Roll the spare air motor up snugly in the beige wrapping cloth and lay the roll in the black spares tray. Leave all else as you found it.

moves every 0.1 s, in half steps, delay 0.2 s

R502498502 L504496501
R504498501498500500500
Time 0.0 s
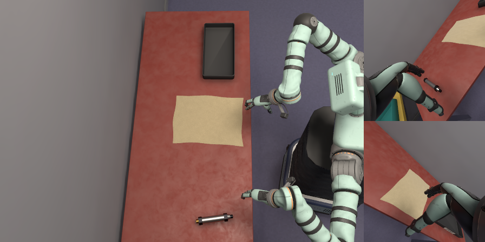C567 R550875420500600500403500524081t513490603i518589604m503589605e595820486 L541871326500600500597500476081t513510603i518411604m503410605e610866277

R506500499494502497500
R511502496489504494500e499502504 L502496502
R516506491479508490500e503502509
R521506485470512485500e503504517
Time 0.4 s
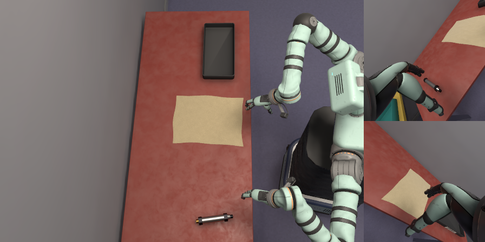C567 R550876420502600497403503525081t513490603i518589604m503589605e595821486 L542871326500600500597500476081t513510603i518411604m503410605e610866277

R526506480461516479500e502508521
R533504473452522473500e504508525
R538500468443528465500e505512531
R539488462436536458500e506512534
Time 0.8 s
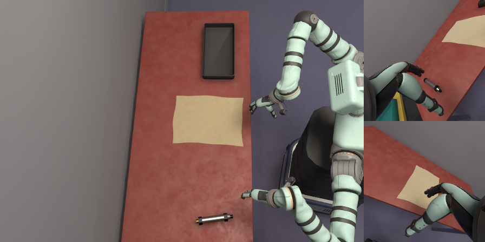C567 R556878413515593467409526533081t513490603i518589604m503590605e596822491 L541871326500600500597500476081t513510603i518411604m503410605e610866277

R536474460429544453500e508514536
R532458459423552444500e511516541
R523442463418560435500e513518543
R509426471416568426500e514520545
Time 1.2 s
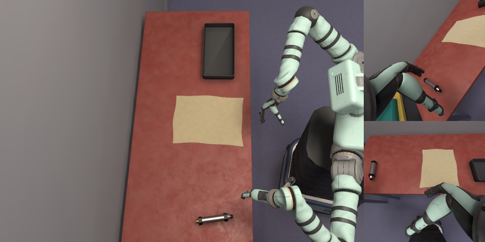C567 R563873404524562426433566534081t513490603i518589604m503590605e598823496 L541871326500600500597500476081t513510603i518411604m503410605e610866277

R490414486413574417500e516522546
R469408505411580409500e518524546
R448410527408582400500e522524547
R431420555405582396500e524526547
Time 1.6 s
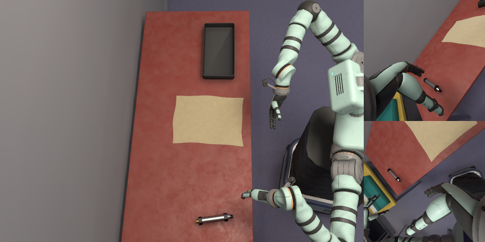C567 R562855398491498400495600498081t513490603i518589604m503590605e602826505 L541871326500600500597500476081t513510603i518411604m503410605e610866277

R418438583404584391500
R414462605404584389500
R419490624404584391500
R431518636405584396500
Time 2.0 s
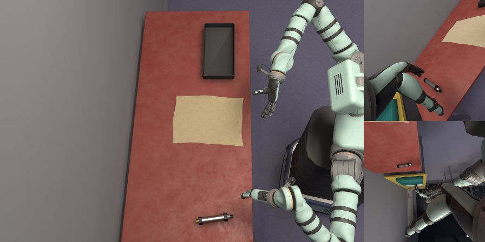C567 R541839416415479452537542417081t513490603i518589604m503590605e609831517 L541871326500600500597500476081t513510603i518411604m503410605e610866277

R448544641408584402500
R471566641411584407500
R494578635418584414500
R517584623425582421500
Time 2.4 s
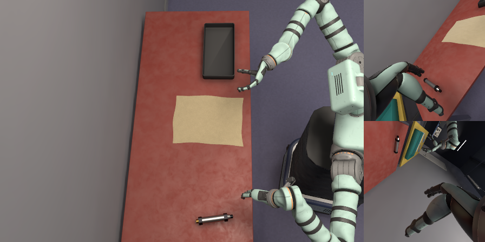C567 R528850448408539507479466408081t513490603i518589604m503590605e617836526 L541871326500600500597500476081t513510603i518411604m503410605e610866277

R533586610433580429500
R548582594444574437500e527512517
R557574579453568443500e524512514
R562566564462562451500e520510512
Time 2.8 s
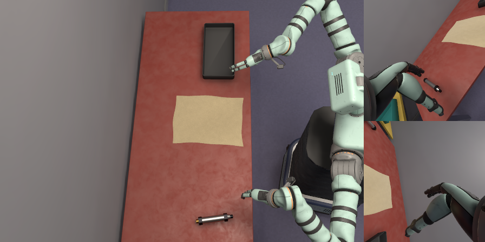C567 R535870472451586516417460462081t513490603i518589604m503590605e625839531 L541871326500600500597500476081t513510603i518411604m503410605e610866277

R560554551469556456500e518508511
R556542540476548463500e513506506
R549532531483538471500e511506506
R539522523488528477500
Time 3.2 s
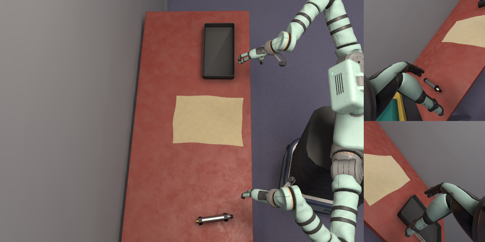C567 R547882482484598507401483504081t513490603i518589604m503590605e629840533 L541871326500600500597500476081t513510603i518411604m503410605e610866277

R528514515493518482500
R517506507498510489500
R508500503
hold
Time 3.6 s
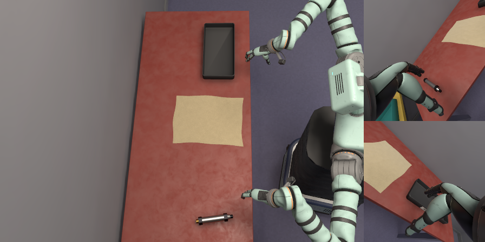C567 R555887487500600500403500524081t513490603i518589604m503590605e632841534 L541871326500600500597500476081t513510603i518411604m503410605e610866277

hold
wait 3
R504494501
hold
hold
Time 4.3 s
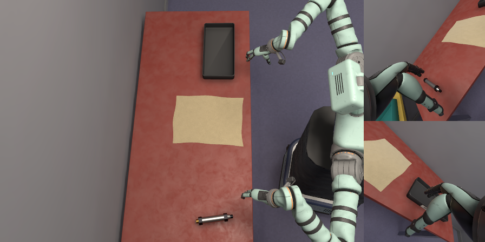C567 R555887487500600500403500524081t513490603i518589604m503590605e632841534 L541871326500600500597500476081t513510603i518411604m503410605e610866277

hold
L502498500
L499502496500504498500
L492506490501508496500e489508502
L482514485501512492500e483514503
L475522479504518489500e479516504
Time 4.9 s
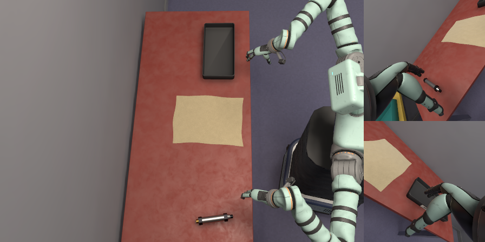C567 R556887487500600500403500524081t513490603i518589604m503590605e632841534 L541872325501600500597499474081t513510603i518411604m503410605e610867277

L468530476504526489500e475520506
L461538477506530489500e466524508
Re496506501 L457546478508534489500e459528513
L453552481508540491500e454526516
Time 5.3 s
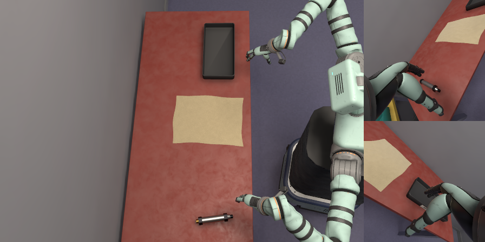C567 R556887487500600500403500524081t513490603i518589604m503590605e632841534 L534878320510599502591492459081t513510603i518411604m503410605e604872279

Re498496498 L450558487509544494500e449522523
L447562490511546498500e445522525
L446558496510546502500e440516530
R504500501 L447558501507546505500e437512533
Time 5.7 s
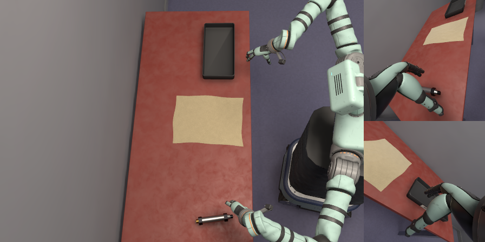C567 R555887487500600500403500524081t513490603i518589604m503590605e632841534 L523891317519598505573489432081t513510603i518411604m503410605e593876283

L449550503506544509500e441502534
L451542503504540513500e445496535
L455532502501536514500e447492537
L462522499501532516500e453486534
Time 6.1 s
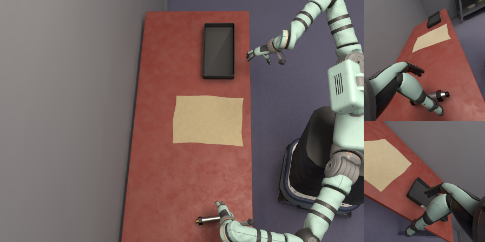C567 R556887487500600500403500524081t513490603i518589604m503590605e632841534 L513902316518598505549495413081t513510603i518411604m503410605e584878288

L466512498499528518500e462484532
L472504497497524518500e469484527
L478500496496518513500e473486524
L485496495496512509500e478490520
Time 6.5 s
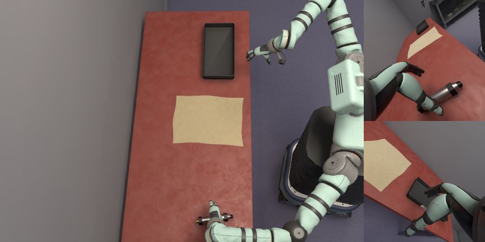C567 R556887487500600500403500524081t513490603i518589604m503590605e632841534 L502909316507600502523501403081t513510603i518411604m503410605e573874296

L491494496497508508500e483494515
Le492498509
L502496500500500502500
hold
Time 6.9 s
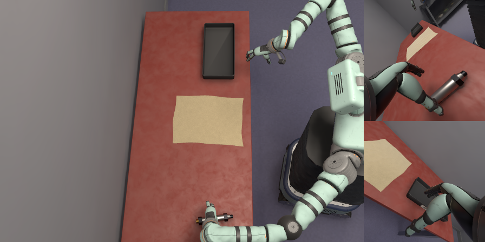C567 R556887487500600500403500524081t513490603i518589604m503590605e632841534 L498909315501600500514500401081t513510603i518411604m503410605e570872299

hold
hold
hold
hold
L506494501
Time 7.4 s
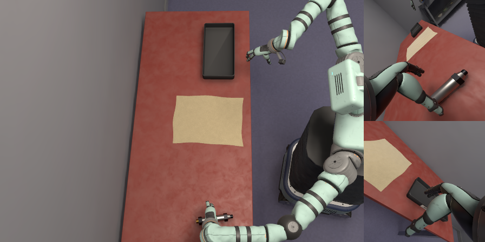C567 R556887487500600500403500524081t513490603i518589604m503590605e632841534 L498909315500600500515500401081t513510603i518411604m503410605e570872299

L508494501
hold
L504496503
hold
Lt500499500i500501500m500502500
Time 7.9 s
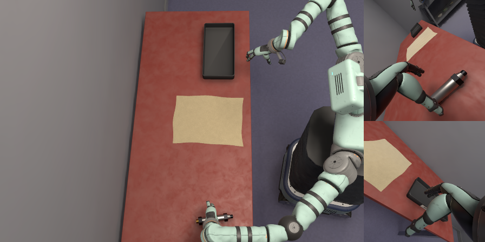C567 R556887487500600500403500524081t513490603i518589604m503590605e632841534 L498908315500600500515500401081t513510603i518411604m503410605e571871298

L508516501t500493501i500507501m500507500
L512538502500502500500t500489501i500512501m500512500e505528497
L512556502t500485501i500514501m500512500e505538497
L508566503t500487500i500512500m500512500
L504556501t500488500i500511500m500512500
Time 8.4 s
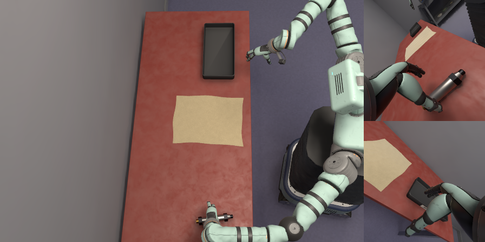C567 R556887487500600500403500524081t513490603i518589604m503590605e632841534 L500914315500600500514500401069t513502604i518421605m503419605e572876297

L504542501t500495500i500502500m500503500
L504522501i500501500m500501500
L504506501i500501500m500501500
Lt500490499i500508499m500505499
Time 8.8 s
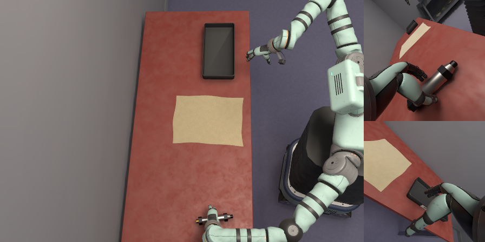C567 R556887487500600500403500524081t513490603i518589604m503590605e632841534 L500926315500600500514500401046t513490605i518431606m504430605e573881297

L504496503500502500500t499500500i500501500m500501500
Lt500499500i500501500m500501500
Lt500493499i500505499m500504500
L502496500t500496500i500505500m500504500
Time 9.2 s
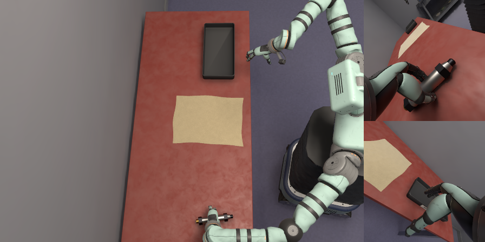C567 R556887487500600500403500524081t513490603i518589604m503590605e632841534 L500927315500600500513500401039t513485604i518435605m504433605e573881297

Lt500496500i500505500m500505500
Lt500497500i500503500m500505500
Li500505500m500505500
Lt500496500m500505500
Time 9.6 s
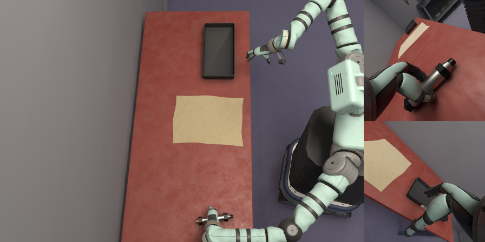C567 R556887487500600500403500524081t513490603i518589604m503590605e632841534 L500927315500600500513500401032t513482604i518439605m504437605e572881297

Lt500501500i500504500m500505500
Li500499500m500505500
Lt500495499i500503499m500501499
Lt501484497i500509498m500502499
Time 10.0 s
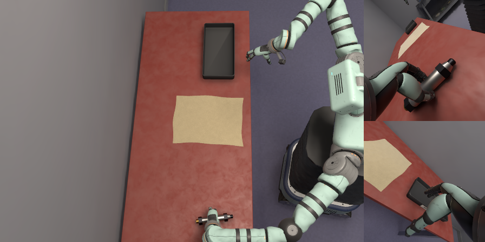C567 R556887487500600500403500524081t513490603i518589604m503590605e632841534 L500927315500600500513500401028t513483604i518442605m504443605e572881297

Lt502476493i499514496m500505498
Lt502475492i499515495m500507497
L504494503i499516495m500508497
L503472505
L504446509500498502500
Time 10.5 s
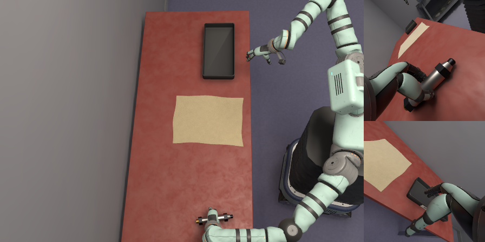C567 R556887487500600500403500524081t513490603i518589604m503590605e632841534 L500927315500600500513500401024t513479604i517443605m503443605e572881297

L510436534500490502500
L518440568500480500500
L524458592500474500500
L526476604502472500500
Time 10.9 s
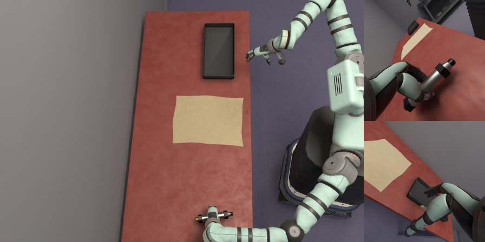C567 R555887487500600500403500524081t513490603i518589604m503590605e632841534 L501918320500600500518500402024t512479604i517443605m503443605e576876294

L525486608502470500500
L525486610502470500500e498486502
L525486610504470501500e488488508
L525486608502470500500
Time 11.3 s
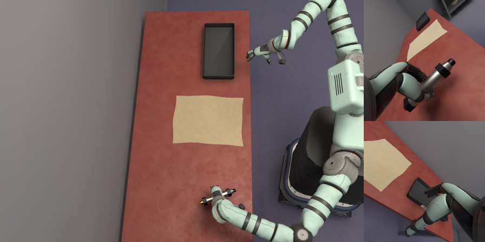C567 R556887487500600500403500524081t513490603i518589604m503590605e632841534 L506914342500600499539499408024t512479604i517443605m503443605e579872291

L527486610502470500500
L525484610502470502500
L525486610502470502500
L527486610502470500500
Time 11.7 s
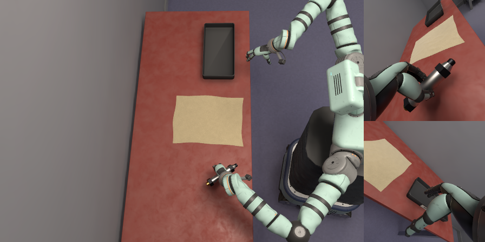C567 R555887487500600500403500524081t513490603i518589604m503590605e632841534 L511913366501600499559499419024t512479604i517443605m503443605e573871296

L527486610502470500500
L525486610502470502500
L525486610502470502500
L525486608500470500500
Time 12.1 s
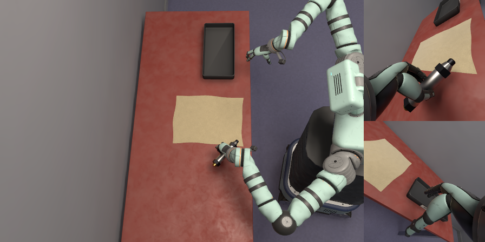C567 R556887487500600500403500524081t513490603i518589604m503590605e632841534 L516911390500600500576500435024t512479604i517443605m503443605e561873309

L525486608500470500500
L525486608502470500500
L526486606502470500500
L526486606500470500500
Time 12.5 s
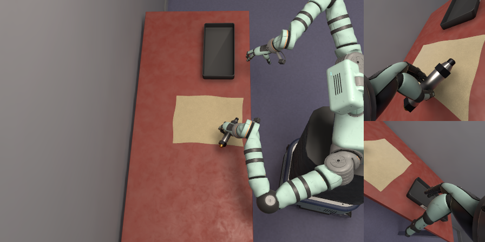C567 R556887487500600500403500524081t513490603i518589604m503590605e632841534 L520910411500600500587500451024t512479604i517443605m503443605e552873326

L524488592500474502500
L520490573502480502500
L511492541502488500500
L506492511
